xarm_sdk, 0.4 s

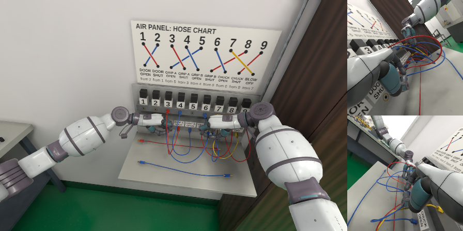R 817 -11 172, 6 35 -94, -25 91 32, 0, tips 24 44 134, 27 71 136, 9 55 79. L 802 194 107, 40 -46 -79, -42 68 -61, 0, tips 24 -46 133, 28 -70 136, 9 -54 93. Base. Camera 276 -102 708, 70 35 -63, 48 -88 4
right.set_servo_cartesian([817.1, -11.0, 172.0, 160.9, 7.9, -167.3])
right.set_gripper_position(0)
right.move_thumb(23.6, 44.1, 133.8)
right.move_index(26.9, 71.0, 136.0)
right.move_middle(8.8, 55.4, 79.1)
left.set_servo_cartesian([801.7, 193.9, 106.7, -142.6, 4.4, -144.9])
left.set_gripper_position(0)
left.move_thumb(24.5, -45.9, 133.4)
left.move_index(27.5, -69.5, 135.8)
left.move_middle(8.8, -54.1, 92.9)
base.move(0.0, 0.0, 0.0)

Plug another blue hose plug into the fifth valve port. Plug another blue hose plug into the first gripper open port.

right.set_servo_cartesian([817.2, -11.0, 172.2, 160.9, 7.9, -167.3])
right.set_gripper_position(1)
right.move_thumb(24.5, 48.4, 132.2)
right.move_index(27.8, 66.1, 133.7)
right.move_middle(8.8, 55.4, 79.2)
left.set_servo_cartesian([807.7, 196.7, 106.9, -142.6, 4.4, -145.3])
left.move_thumb(24.5, -51.8, 133.6)
left.move_index(28.8, -61.6, 134.8)
left.move_middle(8.8, -54.2, 93.1)
base.move(-0.1, -0.1, 0.0)
